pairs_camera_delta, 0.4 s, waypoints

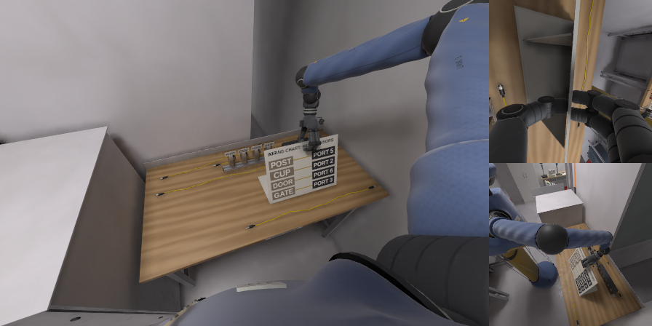R 322 -65 890, 3 95 31, 26 29 -92, 0, tips 0 -12 158, 15 8 159, -15 7 159. Base. Head -15 48. Camera 848, 0 -66 -75

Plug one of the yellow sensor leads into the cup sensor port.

position x=+1 y=+6 z=-4 rotation rx=+0.0 ry=-0.1 rz=+0.0 grip=+1 thumb thumb_x=+0 thumb_y=+12 thumb_z=-8 index index_x=+0 index_y=-9 index_z=-5 middle middle_x=+0 middle_y=-10 middle_z=-6 | base forward=+0 left=+0 turn_left=+0.0
